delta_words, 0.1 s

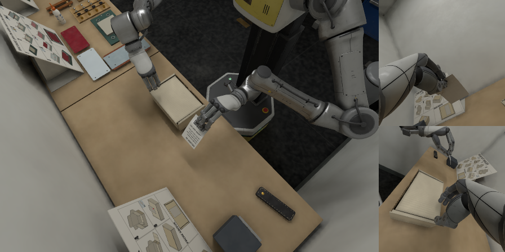R -191 706 528, 4 100 0, 44 -1 -90, 40, tips 14 23 134, 25 79 135, 7 79 135, -11 80 131. L 10 656 299, -67 50 -55, 38 87 32, 0, tips 18 -46 133, 25 -57 135, 7 -57 135, -11 -51 129. Base. Camera 1654, -5 91 40, 100 5 0

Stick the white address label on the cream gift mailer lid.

Rt499500500i500500500m500500500r500500500 L left 27 down 3 away 46 tipaway 0t496476489i497517492m499510495r500500500 B500500500
